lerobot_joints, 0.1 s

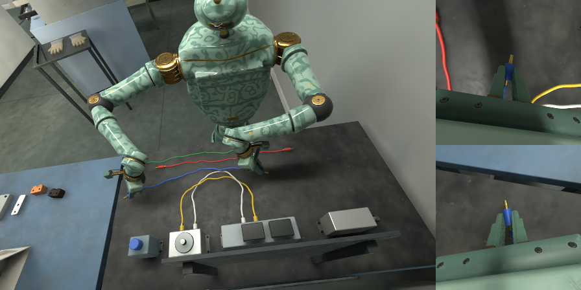R joints 90 70 -97 106 83 -102 -40, 492 -482 50, 22 -48 -85, -91 -41 0, 13. L joints 95 9 -102 98 117 -131 22, 464 72 51, 24 43 -87, 90 -44 3, 13. Torso joints 296. Base. Camera 825 -45 809, -56 -5 -83, 9 99 -12
{"right_j1.pos": 89.8, "right_j2.pos": 70.3, "right_j3.pos": -96.8, "right_j4.pos": 106.0, "right_j5.pos": 83.1, "right_j6.pos": -101.8, "right_j7.pos": -40.4, "right_grip.pos": 12, "left_j1.pos": 94.9, "left_j2.pos": 9.0, "left_j3.pos": -102.5, "left_j4.pos": 98.5, "left_j5.pos": 117.4, "left_j6.pos": -130.9, "left_j7.pos": 22.3, "left_grip.pos": 12, "t1.pos": 296.2, "forward.pos": 0.0, "left.pos": 0.0, "turn_left.pos": 0.0}

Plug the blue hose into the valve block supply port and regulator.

{"right_j1.pos": 90.2, "right_j2.pos": 69.7, "right_j3.pos": -94.9, "right_j4.pos": 104.0, "right_j5.pos": 80.9, "right_j6.pos": -96.7, "right_j7.pos": -52.5, "right_grip.pos": 0, "left_j1.pos": 91.8, "left_j2.pos": 10.9, "left_j3.pos": -96.8, "left_j4.pos": 96.8, "left_j5.pos": 108.5, "left_j6.pos": -130.7, "left_j7.pos": 8.9, "left_grip.pos": 0, "t1.pos": 295.7, "forward.pos": 0.1, "left.pos": 0.0, "turn_left.pos": 0.0}
